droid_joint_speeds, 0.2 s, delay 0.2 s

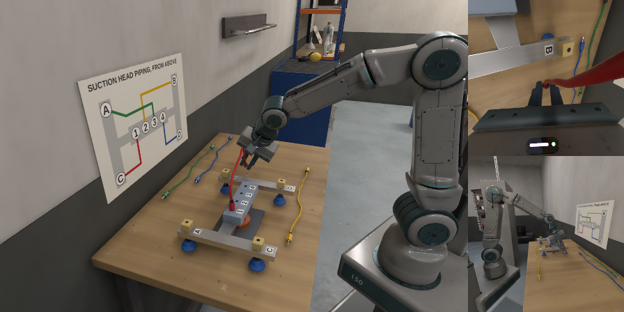R joints 47 6 -14 116 -18 33 -79, 262 -447 80, 3 -47 -88, 51 -75 42, 15. Torso joints 387. Base. Camera 776 163 525, -54 -71 -46, -80 60 0

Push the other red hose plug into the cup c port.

[-0.14, -0.58, 0.19, 0.40, 0.24, -0.01, 0.63, 1.00, 0.000, 0.000, 0.000, 0.00]
